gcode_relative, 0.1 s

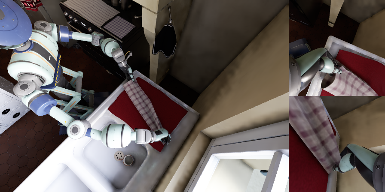R 778 -543 960, 35 -43 -83, 85 51 10, 0, tips 16 40 125, 22 52 126, 3 49 125, -12 47 122. L 619 -91 958, 31 -86 -41, -12 -46 88, 0, tips 20 -42 126, 22 -54 127, 7 -47 126, -13 -47 122. Camera 607 -625 1842, 8 41 -91, 99 -12 4

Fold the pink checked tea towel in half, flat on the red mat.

T1 G91 G1 X-0.4 Y1.0 Z0.0 A0.0 B0.0 C0.0 S0.5
T2 G91 G1 X-0.8 Y1.4 Z-0.1
